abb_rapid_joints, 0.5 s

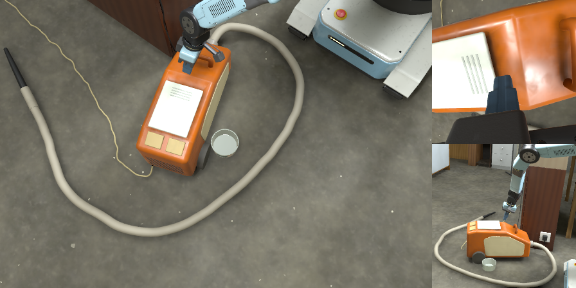R joints 8 98 -36 70 106 32 -26, 810 -364 333, 28 -8 -96, -92 -29 -25, 0. Camera 1214 99 1502, -21 -20 -96, -60 80 -3
MoveAbsJ [7.8,98.1,-36.4,70.5,106.0,31.8,-26.5], vmax, fine, tool0;
g_MoveTo 0.0;

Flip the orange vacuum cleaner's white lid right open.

MoveAbsJ [7.8,99.2,-36.6,69.1,107.1,30.3,-27.7], vmax, fine, tool0;
g_MoveTo 0.3;
